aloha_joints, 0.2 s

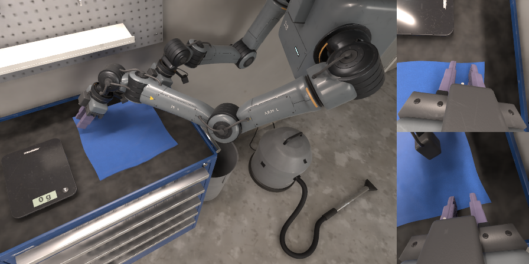R joints 16 -3 -31 101 -3 -83 14, 548 18 998, 52 21 -83, 37 -93 0, 29. L joints 45 1 -32 59 14 -71 32, 752 136 998, 59 19 -79, 30 -95 0, 28. Torso joints 510. Camera 458 693 1718, -11 -58 -80, -99 4 10
[0.783, 0.010, -0.558, 1.032, 0.243, -1.238, 0.564, 0.30, 0.287, -0.050, -0.543, 1.769, -0.054, -1.455, 0.240, 0.30, 0.510]

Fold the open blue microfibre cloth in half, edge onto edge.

[0.850, -0.056, -0.571, 0.877, 0.244, -1.174, 0.589, 0.30, 0.276, -0.066, -0.455, 1.746, -0.090, -1.430, 0.188, 0.30, 0.510]
